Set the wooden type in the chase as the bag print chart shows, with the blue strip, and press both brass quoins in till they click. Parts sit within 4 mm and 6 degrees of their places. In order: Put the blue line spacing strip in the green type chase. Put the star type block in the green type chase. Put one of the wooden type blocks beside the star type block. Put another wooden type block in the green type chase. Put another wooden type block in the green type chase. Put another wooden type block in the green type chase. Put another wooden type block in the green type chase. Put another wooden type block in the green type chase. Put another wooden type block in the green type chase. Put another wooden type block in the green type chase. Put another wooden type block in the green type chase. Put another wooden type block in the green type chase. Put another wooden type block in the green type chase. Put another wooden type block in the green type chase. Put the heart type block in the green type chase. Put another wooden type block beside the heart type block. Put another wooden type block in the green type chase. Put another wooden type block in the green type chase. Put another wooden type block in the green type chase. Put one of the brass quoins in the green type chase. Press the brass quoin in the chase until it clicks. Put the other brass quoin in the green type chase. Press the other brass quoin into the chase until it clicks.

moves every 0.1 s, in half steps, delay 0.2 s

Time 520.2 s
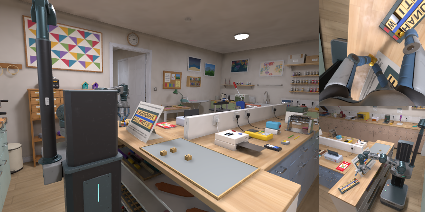C507 R420575612500600499600500509012t500484658i612500647m500515658r388500648e394517548

R476526576502490500500
R488518551504492499500
R494510532
R497504515
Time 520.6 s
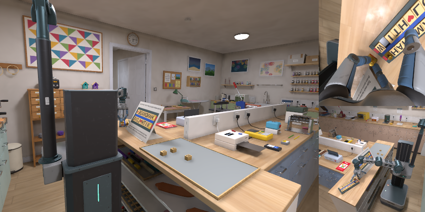C507 R413582630500600498598500517012t500484658i612500647m500515658r388500648e395524564

hold
hold
R502498500
hold
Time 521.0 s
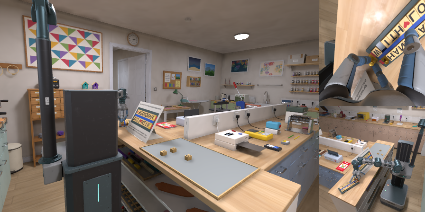C507 R412583633500600500598500518012t500484658i612500647m500515658r388500648e395527566

hold
hold
R500508498
R500520498500498500500
R500524498
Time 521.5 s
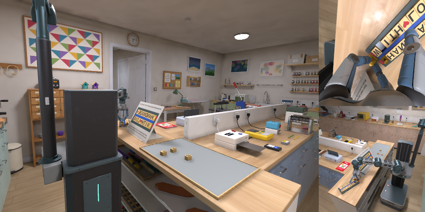C507 R412583633500600500598500518012t500484658i612500647m500515658r388500648e395527566

R500520500
R499512506
R497506515
R498502521
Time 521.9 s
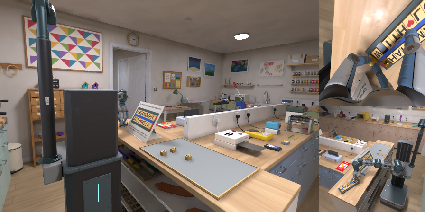C507 R412588633500600500598500519012t500484658i612500647m500515658r388500648e395531566

R500500520
R500498518
R499498516
R498498511
